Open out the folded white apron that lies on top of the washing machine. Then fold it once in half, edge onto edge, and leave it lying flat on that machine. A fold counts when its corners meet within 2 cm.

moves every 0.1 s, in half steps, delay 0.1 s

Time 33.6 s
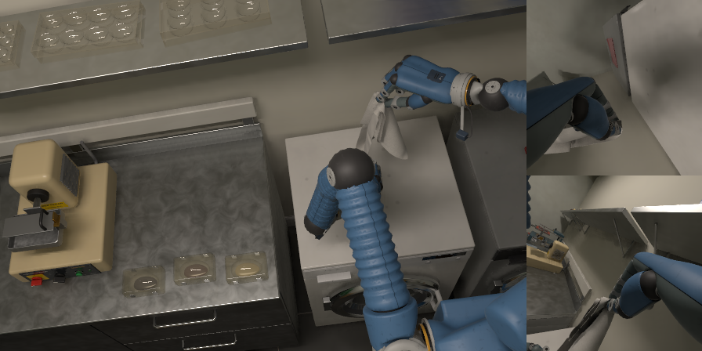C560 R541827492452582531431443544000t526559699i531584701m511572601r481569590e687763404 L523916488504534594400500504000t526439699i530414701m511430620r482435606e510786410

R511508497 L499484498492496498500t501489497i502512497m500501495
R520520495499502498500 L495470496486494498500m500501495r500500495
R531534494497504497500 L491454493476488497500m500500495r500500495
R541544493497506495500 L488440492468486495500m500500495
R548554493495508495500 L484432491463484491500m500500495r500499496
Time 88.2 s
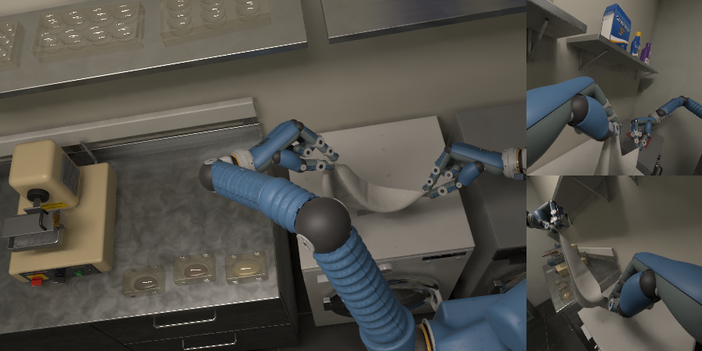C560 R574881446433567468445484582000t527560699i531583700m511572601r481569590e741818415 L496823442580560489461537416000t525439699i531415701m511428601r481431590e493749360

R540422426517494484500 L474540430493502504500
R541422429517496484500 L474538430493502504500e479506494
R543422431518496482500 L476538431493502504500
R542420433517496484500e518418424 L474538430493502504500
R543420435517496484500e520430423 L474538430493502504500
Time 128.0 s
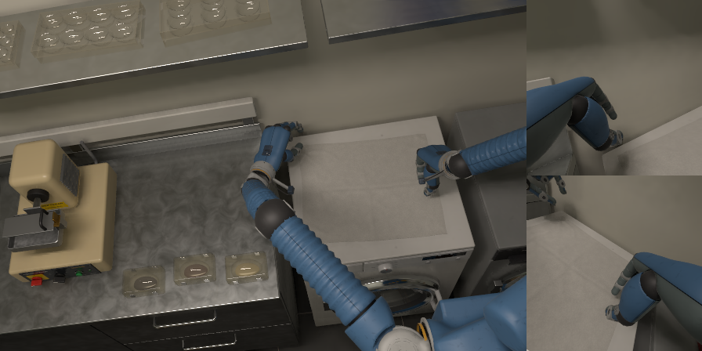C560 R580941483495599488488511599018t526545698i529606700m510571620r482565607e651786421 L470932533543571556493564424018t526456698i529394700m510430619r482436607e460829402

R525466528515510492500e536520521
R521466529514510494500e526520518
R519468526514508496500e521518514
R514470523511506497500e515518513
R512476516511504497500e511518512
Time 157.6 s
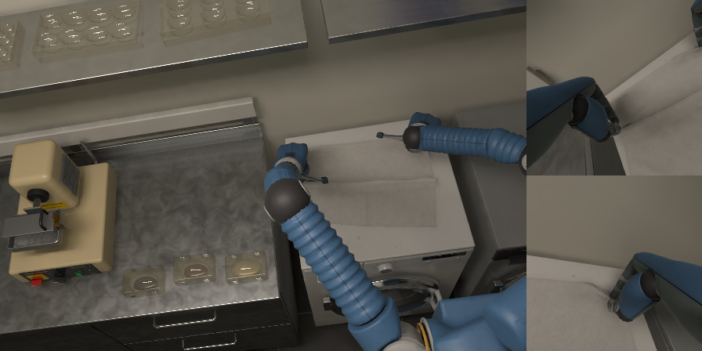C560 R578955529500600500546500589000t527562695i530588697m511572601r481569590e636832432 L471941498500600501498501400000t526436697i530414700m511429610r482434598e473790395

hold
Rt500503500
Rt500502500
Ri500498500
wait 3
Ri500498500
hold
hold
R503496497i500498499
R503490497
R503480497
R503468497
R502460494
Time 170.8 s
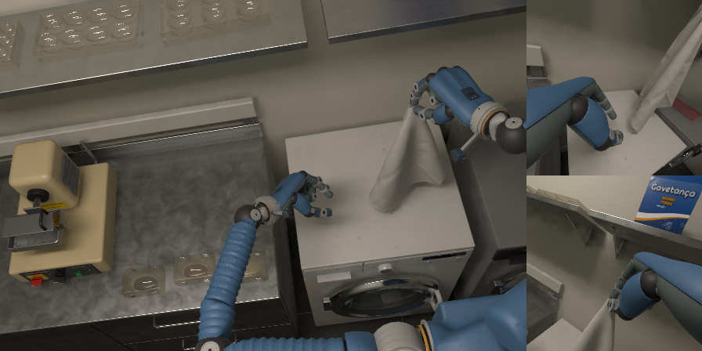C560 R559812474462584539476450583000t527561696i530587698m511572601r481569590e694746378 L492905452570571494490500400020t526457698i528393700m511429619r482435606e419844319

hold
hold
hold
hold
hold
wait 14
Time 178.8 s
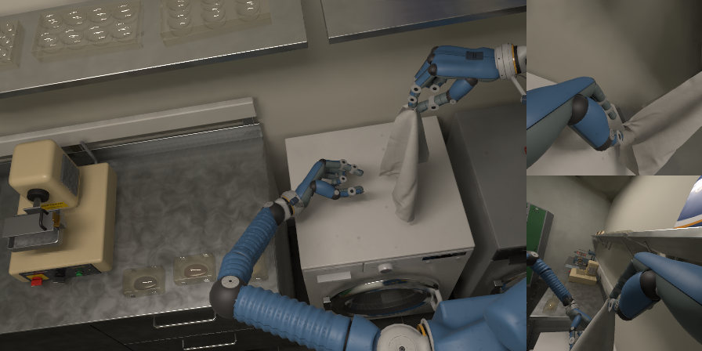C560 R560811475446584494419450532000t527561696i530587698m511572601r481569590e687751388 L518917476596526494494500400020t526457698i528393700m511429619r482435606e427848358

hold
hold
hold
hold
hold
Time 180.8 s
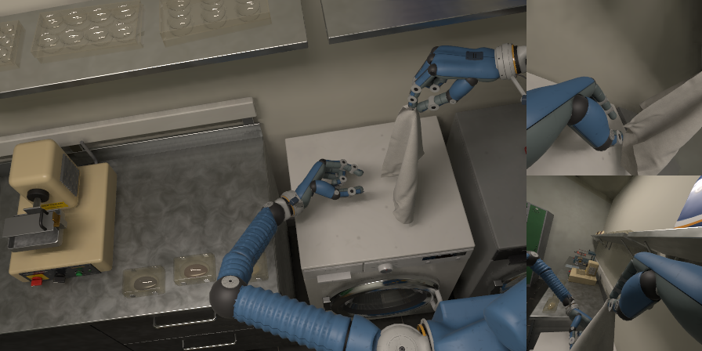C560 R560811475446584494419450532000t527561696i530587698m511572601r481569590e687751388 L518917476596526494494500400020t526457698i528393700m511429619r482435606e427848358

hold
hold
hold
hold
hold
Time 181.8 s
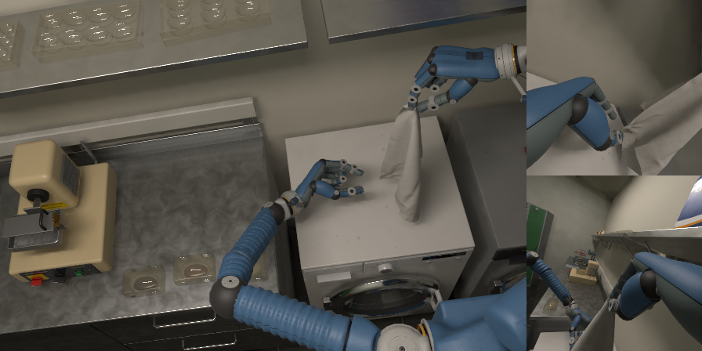C560 R560811475446584494419450532000t527561696i530587698m511572601r481569590e687751388 L518917476596526494494500400020t526457698i528393700m511429619r482435606e427848358

hold
hold
hold
hold
hold
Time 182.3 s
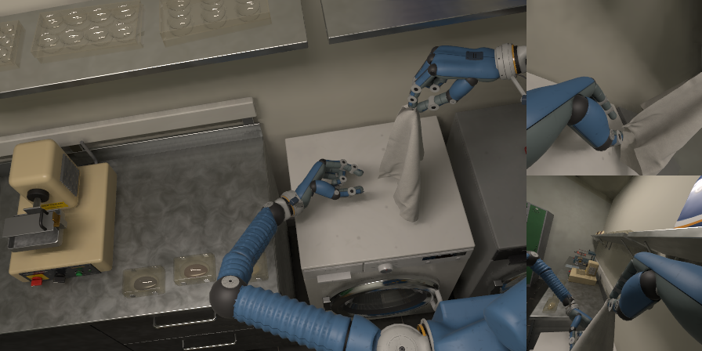C560 R560811475446584494419450532000t527561696i530587698m511572601r481569590e687751388 L518917476596526494494500400020t526457698i528393700m511429619r482435606e427848358

hold
hold
hold
hold
hold
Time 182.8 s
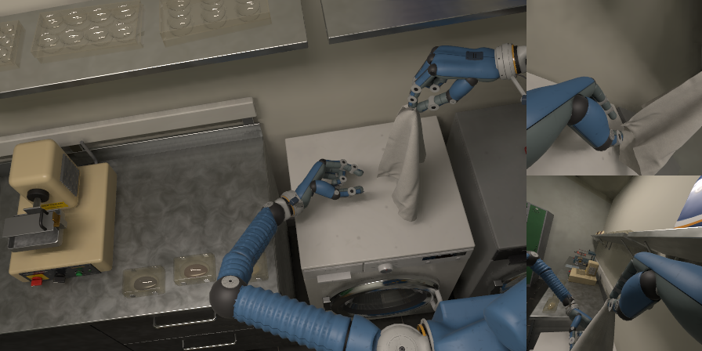C560 R560811475446584494419450532000t527561696i530587698m511572601r481569590e687751388 L518917476596526494494500400020t526457698i528393700m511429619r482435606e427848358

hold
hold
hold
hold
hold
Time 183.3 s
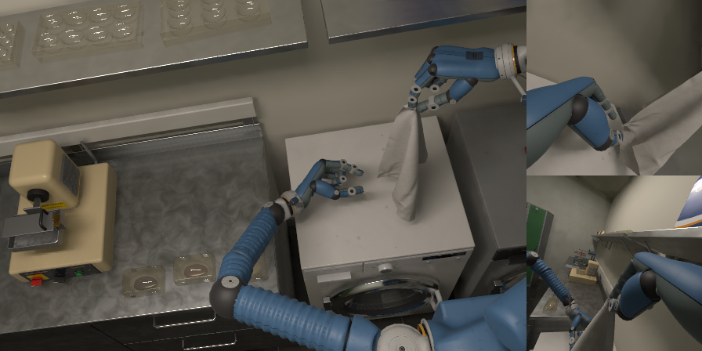C560 R560811475446584494419450532000t527561696i530587698m511572601r481569590e687751388 L518917476596526494494500400020t526457698i528393700m511429619r482435606e427848358

hold
hold
hold
hold
hold
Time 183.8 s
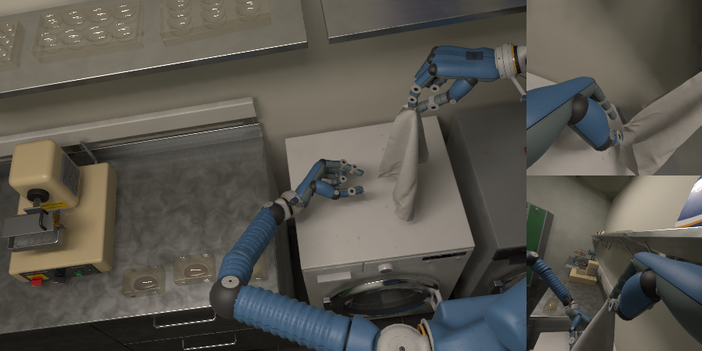C560 R560811475446584494419450532000t527561696i530587698m511572601r481569590e687751388 L518917476596526494494500400020t526457698i528393700m511429619r482435606e427848358

hold
hold
hold
hold
hold
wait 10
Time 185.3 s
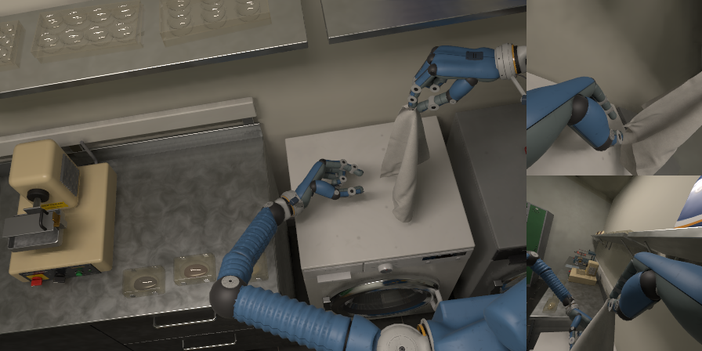C560 R560811475446584494419450532000t527561696i530587698m511572601r481569590e687751388 L518917476596526494494500400020t526457698i528393700m511429619r482435606e427848358

hold
hold
hold
hold
hold
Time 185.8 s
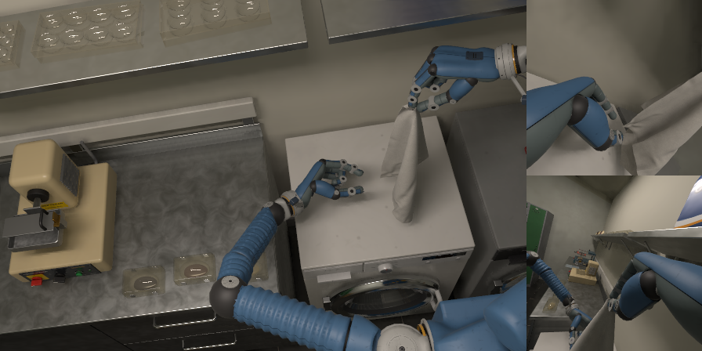C560 R560811475446584494419450532000t527561696i530587698m511572601r481569590e687751388 L518917476596526494494500400020t526457698i528393700m511429619r482435606e427848358

hold
hold
hold
hold
hold
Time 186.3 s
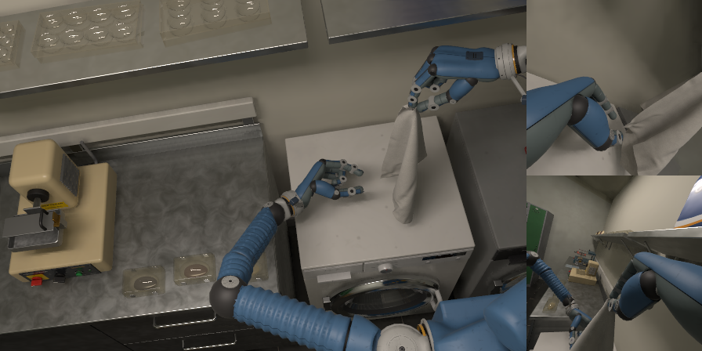C560 R560811475446584494419450532000t527561696i530587698m511572601r481569590e687751388 L518917476596526494494500400020t526457698i528393700m511429619r482435606e427848358

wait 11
L513492504
L526490512
L544486519
L555488520
L563492514
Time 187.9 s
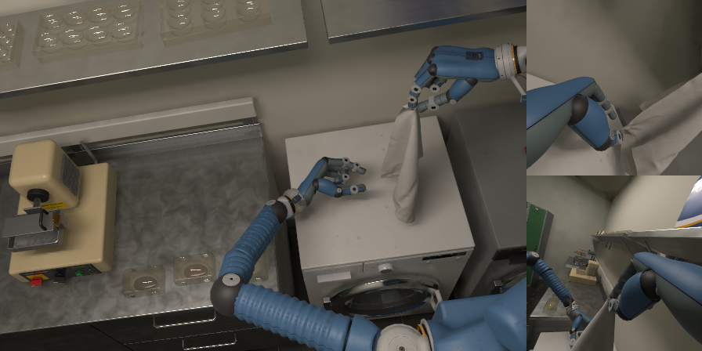C560 R560811475446584494419450532000t527561696i530587698m511572601r481569590e687751388 L523916478596526494494500400020t526457698i528393700m511429619r482435606e428848362

L562498507
L562504501
L559508496
L550510493
L539508495
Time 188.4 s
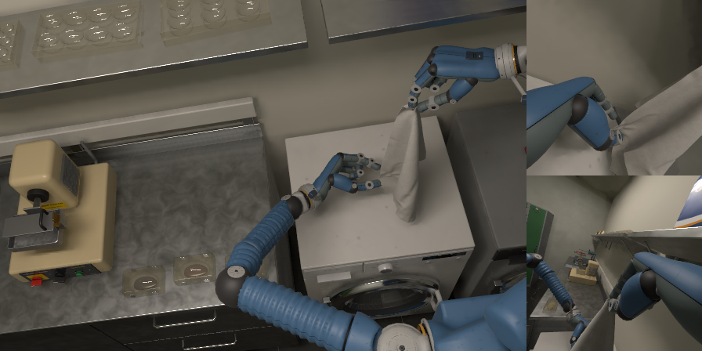C560 R560811475446584494419450532000t527561696i530587698m511572601r481569590e687751388 L534917480596526494494500400020t526457698i528393700m511429619r482435606e430850366

L524502496
hold
L505496497
hold
hold
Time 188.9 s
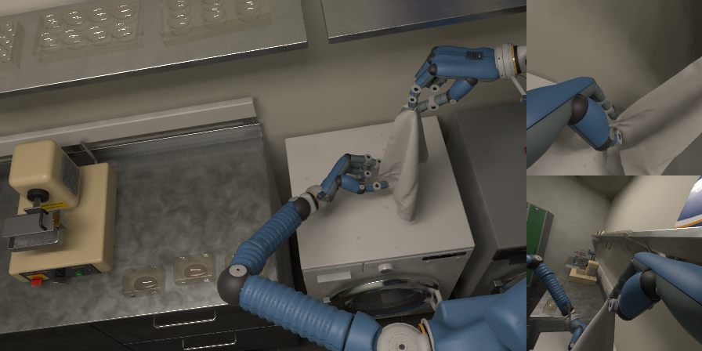C560 R560811475446584494419450532000t527561696i530587698m511572601r481569590e687751388 L539918479596526494494500400020t526457698i528393700m511429619r482435606e431851367

hold
Lt500495500i500504500
Li500505500
Lt500495500i500505500
Lt500496500i501505500
Lt500496500i501505500
Li501505500
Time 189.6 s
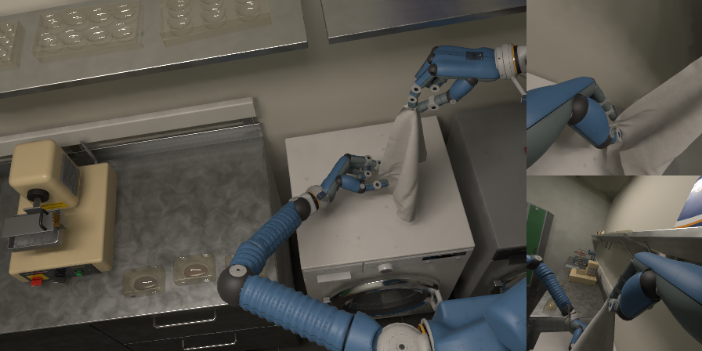C560 R560811475446584494419450532000t527561696i530587698m511572601r481569590e687751388 L539918479596526494494500400011t526451698i528399700m511429619r482435606e431851367

Lt500496500i500505500
Lt500496500i500505500
Lt500496500i500505500
Lt500496500i501506500
Lt500496500i501506500
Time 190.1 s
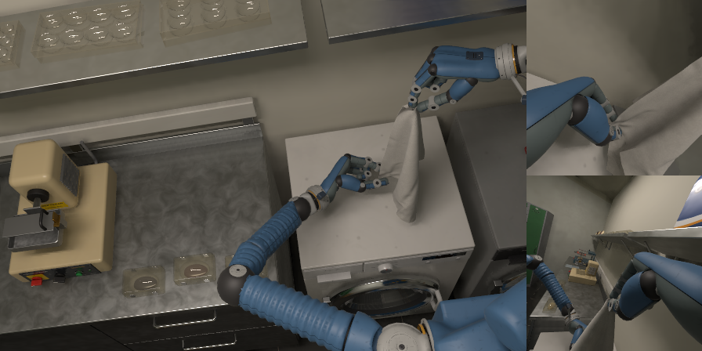C560 R560811475446584494419450532000t527561696i530587698m511572601r481569590e687751388 L539918479596526494494500400001t527445698i529407700m511429619r482435606e431851367

Lt500496500i501506500
Lt500496500i501505500
Lt500496500i501506499
Lt500496500i501506499
Lt499495500
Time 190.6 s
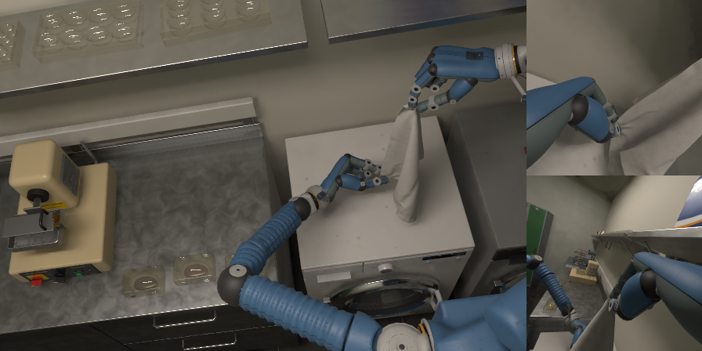C560 R560811475446584494419450532000t527561696i530587698m511572601r481569590e687751388 L539918479596526494494500400000t527440698i531414701m511429619r482435606e431851367

Lt500496499i500503499
Lt500494498i500506498r500500499
Lt500491497i501510497m500501496r500500496
Lt501490497i502511497m500501495r500500495
Lm500501495r500500495
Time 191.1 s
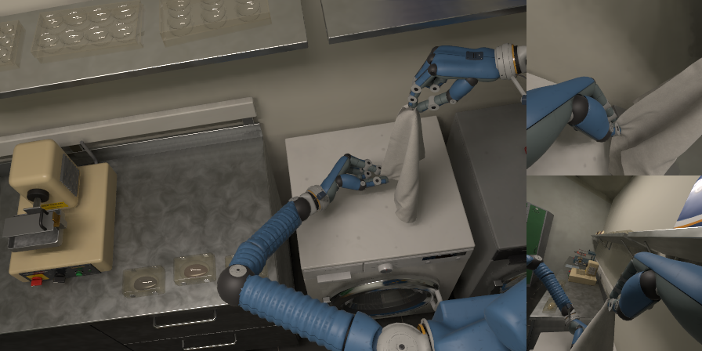C560 R560811475446584494419450532000t527561696i530587698m511572601r481569590e687751388 L539918479596526494494500400000t526439698i530415701m511430618r482435605e431851367

Lm500500495r500500495
Lm500500495r500499495
Lm500500495r500499496
Lm500500495r500499496
Lm500500495r500499496
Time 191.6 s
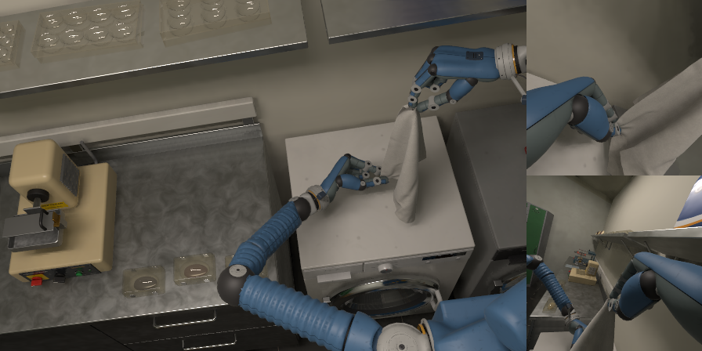C560 R560811475446584494419450532000t527561696i530587698m511572601r481569590e687751388 L539918479596526494494500400000t527440699i531416701m511430609r482434596e431851367

Lm500500495r500499496
Lm500499496r500499497
Lm500498497r500498498
Lr500498498
hold
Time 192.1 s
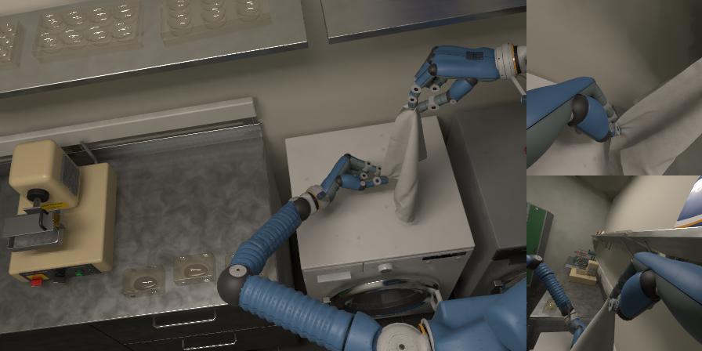C560 R560811475446584494419450532000t527561696i530587698m511572601r481569590e687751388 L539918479596526494494500400000t527440699i531416701m511428602r481431590e431851367

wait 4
R511514497498504499500 L493482496502502507500
R520536495499510498500 L483466495504502514500
R532564497497518495500 L469442493508504523500e487450480
R539580495497524495500 L463430490510506530500e487442473
R545590496496528493500 L455418489513506535500e487438467
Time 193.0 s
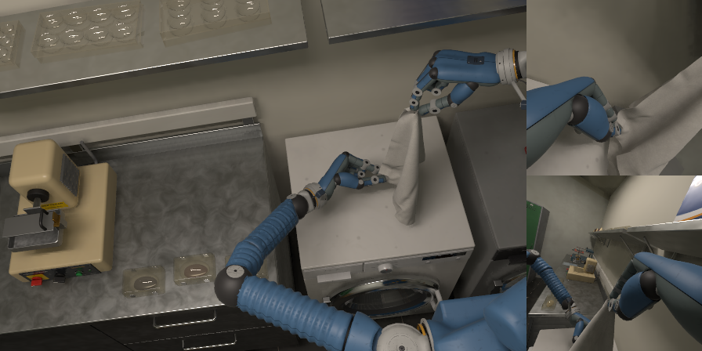C560 R562817475447584496420451536000t527561696i530587698m511572601r481569590e690750387 L537915479595532494493502400000t527440699i531416701m511428602r481431590e430847364

R547598497496528493500 L453414489512508537500e488434463
R544600498495528490500 L453412491514508537500e491438466
R538600496495526490500 L455412489514508537500e493442467
R529594494495524490500 L460410486516510540500e495444467
R521590492496522493500 L463410483518510540500e495450465
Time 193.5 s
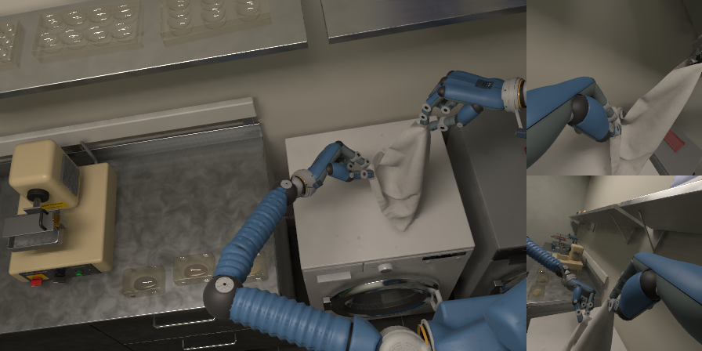C560 R571838475451587504428457554000t527561696i530587698m511572601r481569590e699753387 L526899477583555495489509401000t526440699i531416701m511428601r482431590e426833353

R517588490496522493500 L466408480519510541500e497458468
R515588490495522495500 L468408480519508541500e499456468
R515588490493520494500 L469410479519508541500
R513588489493520494500 L469410479519506541500
R513586491493520496500e535598574 L469414477520506539500
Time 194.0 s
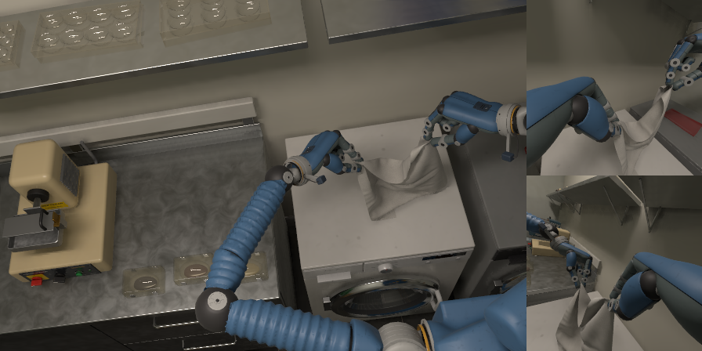C560 R575860474458590508437464569000t527561696i530587698m511572601r481569590e716771402 L516880474561579503480519404000t526440699i531416701m511428601r481431590e424822341

R511582491495518496500e524590567 L469418479521506537500
R510568493495516496500e511574555 L474430480516506532500e501484484
R509554492497512497500e499550539 L480444484512504524500
R505532495 L489466488506502514500
hold
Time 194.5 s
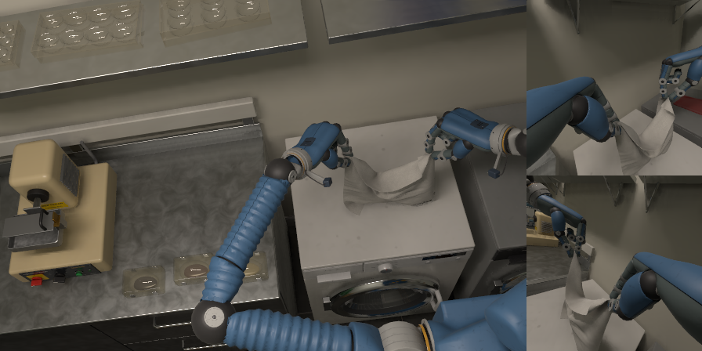C560 R577875474461592510445468578000t527561696i530587698m511572601r481569590e720784411 L509866471542590512473526407000t526440699i531416701m511428601r481431590e424818335

L501494496
L503498497499502502500
hold
hold
hold
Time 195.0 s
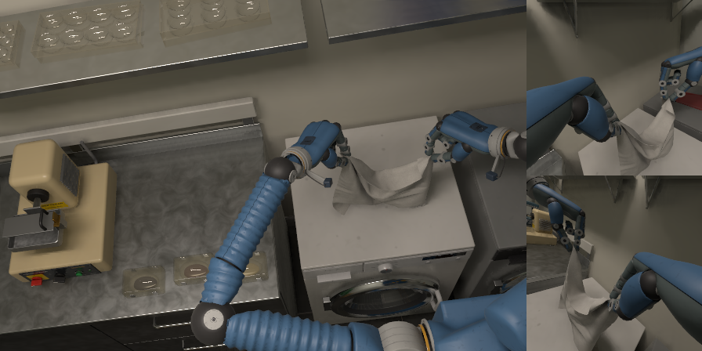C560 R577877473462592510446469578000t527561696i530587698m511572601r481569590e720786412 L508865470540591513471526408000t526440699i531416701m511428601r481431590e424818334

R504498495 L505494495
hold
hold
L504496495
hold
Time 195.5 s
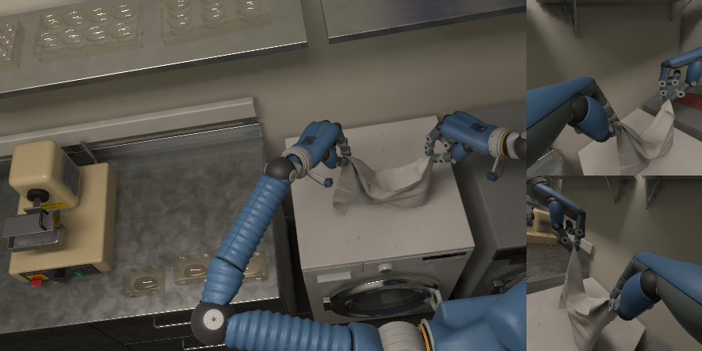C560 R577877473462592510446469578000t527561696i530587698m511572601r481569590e720786412 L509865470539591513471526408000t526440699i531416701m511428601r481431590e424818334

R501496498
hold
hold
R503498497
hold
hold
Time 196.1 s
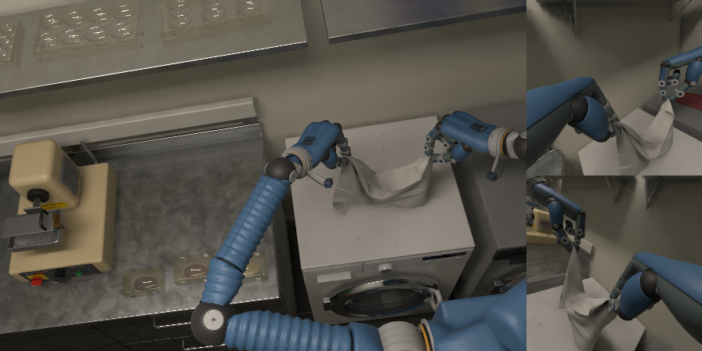C560 R577877473462592510446469578000t527561696i530587698m511572601r481569590e720785412 L509865470540591513471526408000t526440699i531416701m511428601r482431590e424818334

hold
hold
hold
hold
hold
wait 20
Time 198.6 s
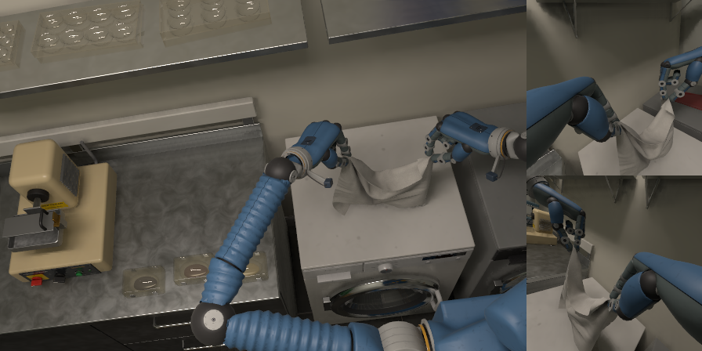C560 R577877473462592510446469578000t527561696i530587698m511572601r481569590e720786412 L509865470540591513471526408000t526440699i531416701m511428601r481431590e424818334

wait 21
Ri500498500
Rt500497501i500503501m500500503r500498504
Rt499488502i498513502m500499506r500496510
Rt499481502i497518502m500498515r500498509
Ri498516501m500499508r500497511
Ri499509500m500500504r500499508
Rm500500504
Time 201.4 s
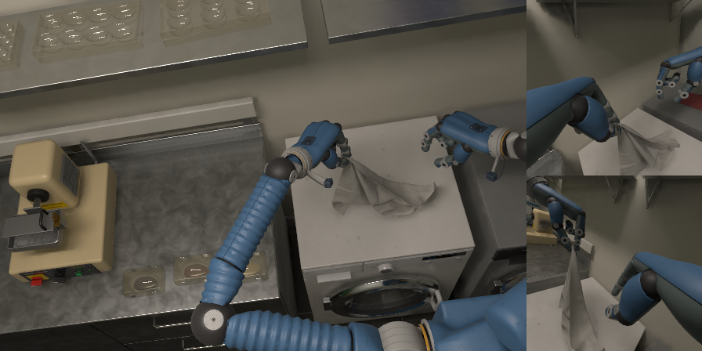C560 R577877473462592510446469578019t526544698i528605700m511571614r482565603e720786412 L509865470540591513471526408000t526440699i531416701m511428601r481431590e424818334

Rm500500504
Rm499500504
Rm499500503
hold
hold
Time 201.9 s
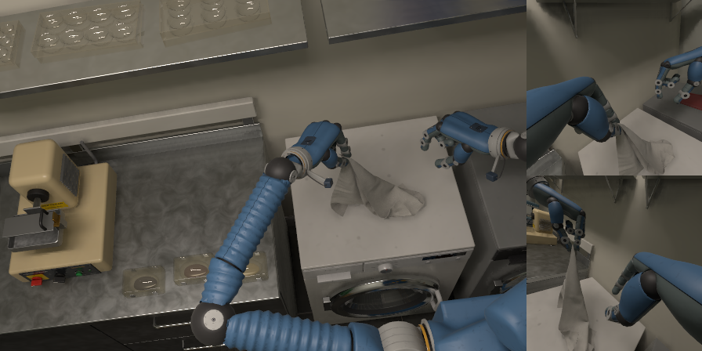C560 R577877473462592510446469578021t526542698i528608700m510570619r482565606e720786412 L509865470540591513471526408000t526440699i531416701m511428601r481431590e424818334

hold
hold
hold
hold
R503498497499500502500 L503494497
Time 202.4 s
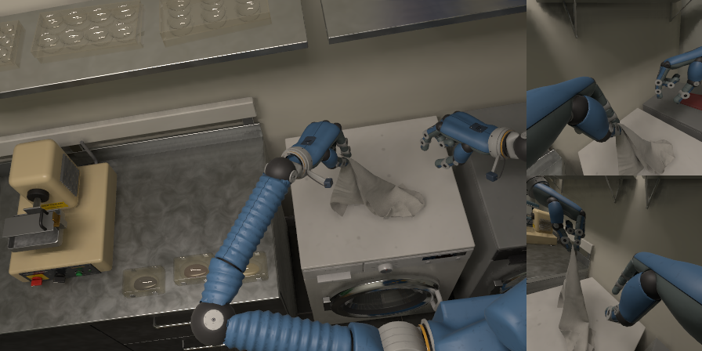C560 R577877473462592510446469578021t526542698i528608700m510570619r482565606e720786412 L509865470540591513471526408000t526440699i531416701m511428601r482431590e424818334

R510504495495502503500 L504480495504500501500
R517510492491504504500 L505462491509500505500
R527520491486506506500 L506440487514500508500
R534526489481506509500 L507424483519500512500
R541532487478508512500 L507412483521500512500
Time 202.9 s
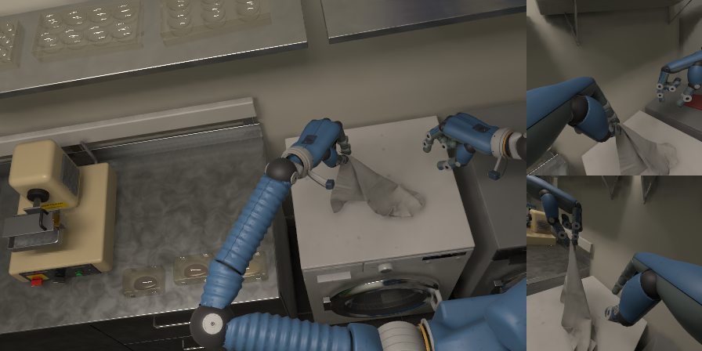C560 R580880472460591506449472581021t526542698i528608700m510570619r482565606e722787412 L509859469537591518470530409000t526440699i531416701m511428601r482431590e423818332

R541534487477508514500 L509408484523502513500
R535538485475510514500 L509406484521502512500e499500496
R525544484475510514500 L508406486521500512500e500502500
R512550481475512516500m499500500 L510404488521500508500
R500556479475514516500i501500500 L509404490519500506500e503490503
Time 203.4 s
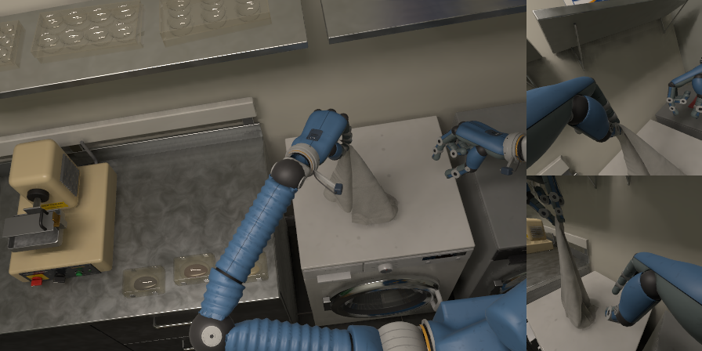C560 R586888469451587493457483588021t526542698i528608700m510570619r482565606e731794412 L509839467528590534467542416000t526440699i531416701m511428601r481431590e423819328

R492560477476514518500 L510402493520502504500e504488507
R488562476478516519500 L512400493519502506500e505482510
R486564475477516521500 L512404493518502503500e505482510
R487560473479516521500 L514408494518500503500e505482510
R490550478482514518500 L510420493514500502500e504490514
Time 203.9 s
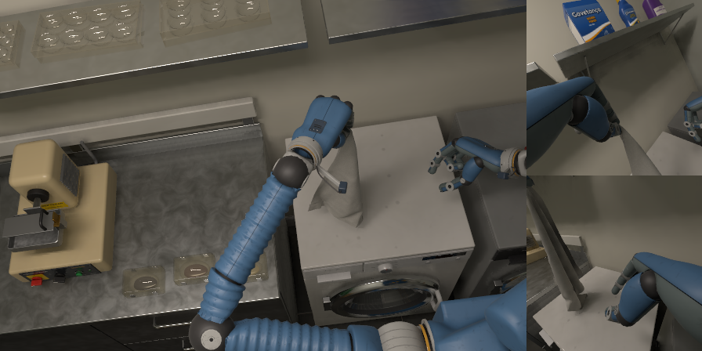C560 R583902463437576484470496595021t526542698i529608700m510570619r482565606e737819418 L511817467525584547465554423000t526440699i531416701m511428601r481431590e423816328

R493538481485512515500m499500500 L510436495512500501500
R497522489 L505462495
L505480497
Rm499500500
hold
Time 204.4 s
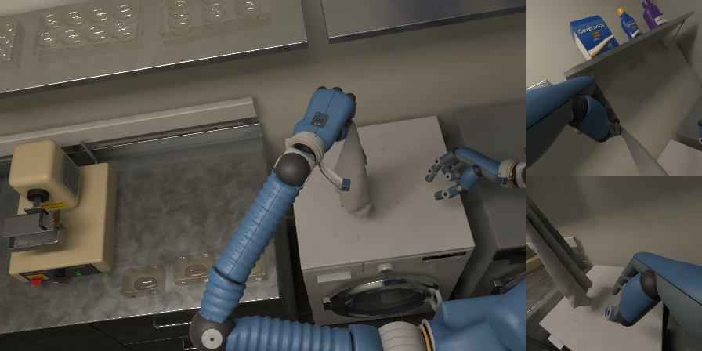C560 R581908461432571482475500597021t526542698i529608700m509570619r482565606e739830419 L512808467524582552465557426000t526440699i531416701m511428601r482431590e424815329

Ri501500500
hold
Ri501500500
Ri501500500m499500500
Ri501500500
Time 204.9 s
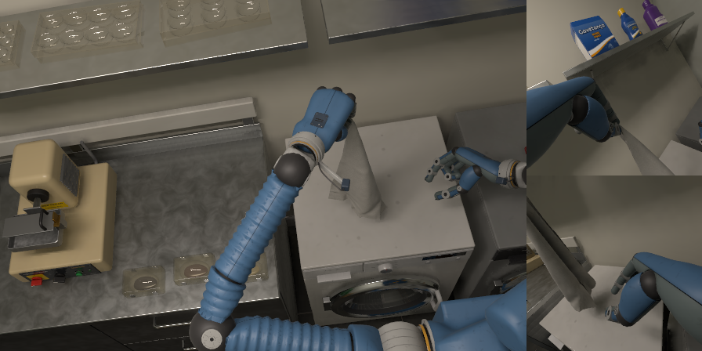C560 R581907461432571482475500597021t526542698i531608700m508570619r482565606e739830419 L512808467525582552465557426000t526440699i531416701m511428601r481431590e424815328

Ri499500500
Ri499500500
hold
Ri501500500m499500500
hold
